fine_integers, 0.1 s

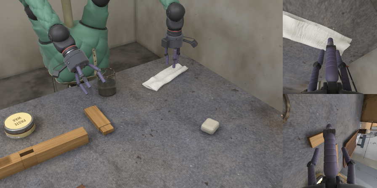R 722 -200 115, 76 16 -62, 51 43 74, 82. L 647 237 51, 0 0 -100, -91 41 0, 38. Camera 1626 -569 749, -69 45 -57, 54 84 0
72178,-19990,11508,11722,20538,7564,8195,64727,23738,5089,-17125,26330,-35,3816

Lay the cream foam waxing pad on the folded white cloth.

71567,-21156,10805,10551,20280,6969,8195,64678,23763,5152,-17127,26316,-48,3816
